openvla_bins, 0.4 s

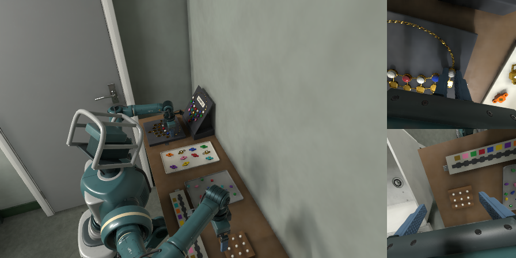R 84 371 948, 5 78 63, -31 -59 75, 110. L -138 31 1697, 6 77 63, 31 59 -75, 14. Base. Camera 1124, -5 -78 -63

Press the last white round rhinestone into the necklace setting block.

128 128 128 128 128 128 255 128 129 129 127 129 127 67 128 128 128
